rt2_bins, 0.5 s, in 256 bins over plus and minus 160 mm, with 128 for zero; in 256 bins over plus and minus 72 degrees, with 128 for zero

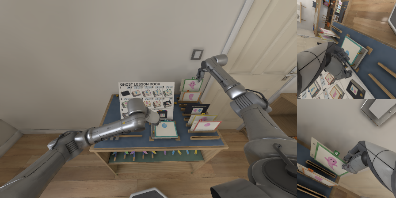R 780 -596 1018, 0 0 -100, 98 -19 0, 0, tips 17 42 134, 24 58 136, 6 58 135, -11 56 131. L 515 -108 923, 52 5 -85, 32 91 25, 37, tips 14 -24 134, 26 -77 135, 7 -77 136, -11 -43 71. Base. Head -12 41. Camera 139 -20 1466, 73 -15 -67, -20 -98 0

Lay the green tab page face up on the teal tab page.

0 127 129 170 128 128 128 254 128 128 127 128 128 128 128 128 128 128 128 128 128 136 137 139 101 113 164 128 128 128 128 128 128 128 128 128 128 128 128 128 128 128 128 128
